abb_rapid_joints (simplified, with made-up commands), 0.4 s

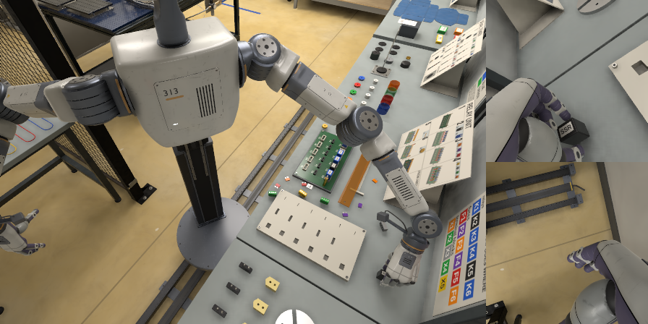R joints 107 134 -129 102 71 -76 -4, 62 -582 102, -66 24 -71, 67 -24 -71, 96, tips 15 -12 123, 21 106 124, 4 106 125, -13 107 122, -28 104 102. L joints 59 40 -85 31 133 -51 -86, 633 401 34, 0 0 -100, -61 79 0, 21, tips 15 -21 125, 15 -72 125, 7 -44 74, -10 -40 66, -21 -39 59. Torso joints 820. Base. Camera 688 -92 910, -58 24 -78, 40 92 -2
T_ROB_R: MoveAbsJ [107.2,134.4,-128.7,102.0,71.1,-75.5,-4.5], v10, fine, tool0;
T_ROB_R: g_MoveTo 96.0;
T_ROB_R: Set_thumb [15.0,-12.0,123.1];
T_ROB_R: Set_index [21.1,105.7,124.2];
T_ROB_R: Set_middle [4.0,106.2,125.3];
T_ROB_R: Set_ring [-12.5,106.7,121.6];
T_ROB_R: Set_little [-28.1,104.4,102.2];
T_ROB_L: MoveAbsJ [58.8,39.5,-84.5,31.3,132.6,-51.4,-86.0], v10, fine, tool0;
T_ROB_L: g_MoveTo 21.5;
T_ROB_L: Set_thumb [14.6,-21.5,124.6];
T_ROB_L: Set_index [14.7,-72.1,125.3];
T_ROB_L: Set_middle [6.5,-43.8,74.1];
T_ROB_L: Set_ring [-10.3,-40.1,65.8];
T_ROB_L: Set_little [-21.5,-38.5,59.1];
Set_torso [819.7];
Set_base [0.0,0.0,0.0];

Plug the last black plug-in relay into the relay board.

T_ROB_R: Set_thumb [14.9,-11.9,123.1];
T_ROB_L: g_MoveTo 8.6;
T_ROB_L: Set_thumb [14.7,-31.4,124.7];
T_ROB_L: Set_index [14.8,-63.7,125.4];
T_ROB_L: Set_middle [6.5,-43.7,74.2];
T_ROB_L: Set_ring [-10.3,-40.0,65.8];
T_ROB_L: Set_little [-20.9,-38.6,58.9];
Set_base [-0.1,0.1,0.0];
